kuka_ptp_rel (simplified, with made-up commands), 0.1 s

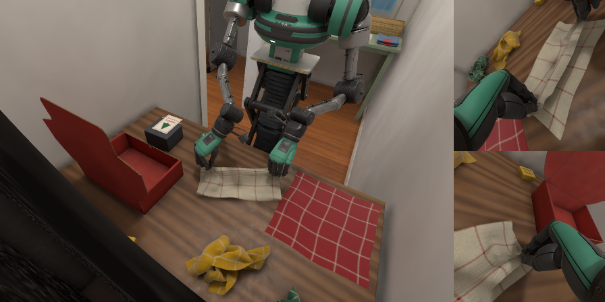R joints 46 -2 -52 52 -3 -72 75, 592 -30 58, 0 0 -100, 89 -46 1, 0, tips 14 37 126, 21 50 126, 3 50 126, -13 47 122, -28 49 109. L joints 6 21 -18 102 11 -62 18, 481 186 60, 2 0 -100, -100 10 -2, 0, tips 15 -38 126, 21 -51 126, 2 -49 126, -13 -47 122, -28 -49 109. Torso joints 380. Base. Camera 1049 300 694, -62 -34 -70, -51 86 4

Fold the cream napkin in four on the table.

R: PTP_REL {A1 -0.24, A2 0.16, A3 -0.72, A4 0.14, A5 0.02, A6 -0.74, A7 1.95}
L: PTP_REL {A1 -0.64, A2 0.01, A3 -0.08, A4 0.12, A5 -0.34, A6 0.49, A7 0.21}
